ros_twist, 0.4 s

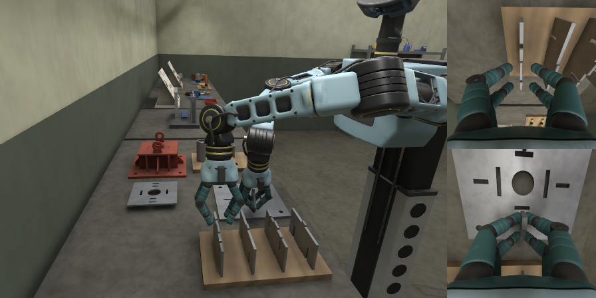R 444 75 42, -4 -23 -97, -100 -3 5, 0, tips 19 -6 130, 19 10 130, -19 8 130, -19 -8 130. L 577 263 124, 0 21 -98, -100 0 0, 28, tips 19 22 131, 19 -22 131, -19 -22 131, -19 22 131. Base. Camera 659 820 498, -14 -93 -35, -99 14 3

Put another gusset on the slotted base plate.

right_twist: {linear: {x: 0.000, y: -0.001, z: -0.021}, angular: {x: 0.00, y: 0.00, z: 0.00}}
right_gripper: {position: 0.000}
right_thumb: {thumb_x: 0.000, thumb_y: 0.000, thumb_z: 0.000}
right_index: {index_x: 0.000, index_y: 0.000, index_z: 0.000}
right_middle: {middle_x: 0.000, middle_y: 0.000, middle_z: 0.000}
right_ring: {ring_x: 0.000, ring_y: 0.000, ring_z: 0.000}
left_twist: {linear: {x: 0.000, y: 0.000, z: 0.000}, angular: {x: 0.00, y: 0.00, z: 0.00}}
left_gripper: {position: 0.029}
left_thumb: {thumb_x: 0.000, thumb_y: 0.000, thumb_z: 0.000}
left_index: {index_x: 0.000, index_y: 0.000, index_z: 0.000}
left_middle: {middle_x: 0.000, middle_y: 0.000, middle_z: 0.000}
left_ring: {ring_x: 0.000, ring_y: 0.000, ring_z: 0.000}
cmd_vel: {linear: {x: 0.000, y: 0.000}, angular: {z: 0.000}}
